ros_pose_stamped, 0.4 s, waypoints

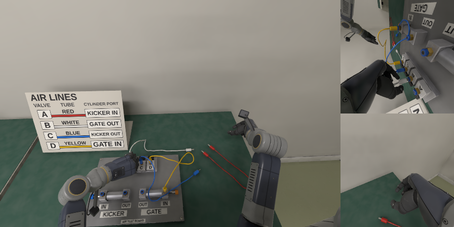R 501 -300 152, 44 37 -82, 64 -76 0, 14, tips 15 26 124, 15 67 126, 6 44 74, -10 40 66, -21 39 59. L 409 150 91, 78 2 -62, -2 100 1, 9, tips 15 -30 124, 15 -64 126, 6 -44 74, -10 -40 66, -22 -39 59. Base. Camera 111 -4 695, 68 -3 -74, -5 -100 0
right_pose: {position: {x: 0.5014, y: -0.2997, z: 0.1520}, orientation: {x: -0.895, y: -0.327, z: -0.284, w: 0.103}}
right_gripper: {position: 0.0142}
right_thumb: {thumb_x: 0.0150, thumb_y: 0.0264, thumb_z: 0.1241}
right_index: {index_x: 0.0152, index_y: 0.0673, index_z: 0.1255}
right_middle: {middle_x: 0.0063, middle_y: 0.0439, middle_z: 0.0744}
right_ring: {ring_x: -0.0097, ring_y: 0.0402, ring_z: 0.0659}
right_little: {little_x: -0.0209, little_y: 0.0394, little_z: 0.0594}
left_pose: {position: {x: 0.4092, y: 0.1497, z: 0.0914}, orientation: {x: -0.005, y: 0.900, z: 0.007, w: 0.435}}
left_gripper: {position: 0.0092}
left_thumb: {thumb_x: 0.0152, thumb_y: -0.0298, thumb_z: 0.1244}
left_index: {index_x: 0.0152, index_y: -0.0642, index_z: 0.1258}
left_middle: {middle_x: 0.0063, middle_y: -0.0438, middle_z: 0.0741}
left_ring: {ring_x: -0.0095, ring_y: -0.0400, ring_z: 0.0655}
left_little: {little_x: -0.0216, little_y: -0.0395, little_z: 0.0591}
base: {forward: 0.0000, left: 0.0000, turn_left: 0.000}

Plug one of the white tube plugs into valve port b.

right_pose: {position: {x: 0.5016, y: -0.2997, z: 0.1518}, orientation: {x: -0.895, y: -0.327, z: -0.284, w: 0.103}}
right_gripper: {position: 0.0143}
right_thumb: {thumb_x: 0.0151, thumb_y: 0.0263, thumb_z: 0.1240}
right_index: {index_x: 0.0151, index_y: 0.0676, index_z: 0.1255}
right_middle: {middle_x: 0.0061, middle_y: 0.0433, middle_z: 0.0738}
right_little: {little_x: -0.0207, little_y: 0.0394, little_z: 0.0595}
left_pose: {position: {x: 0.4107, y: 0.1496, z: 0.1023}, orientation: {x: -0.007, y: 0.900, z: 0.004, w: 0.435}}
left_gripper: {position: 0.0096}
left_thumb: {thumb_x: 0.0151, thumb_y: -0.0295, thumb_z: 0.1244}
left_index: {index_x: 0.0152, index_y: -0.0642, index_z: 0.1257}
left_middle: {middle_x: 0.0062, middle_y: -0.0437, middle_z: 0.0741}
left_ring: {ring_x: -0.0095, ring_y: -0.0400, ring_z: 0.0656}
left_little: {little_x: -0.0214, little_y: -0.0395, little_z: 0.0592}
base: {forward: 0.0001, left: 0.0001, turn_left: 0.000}
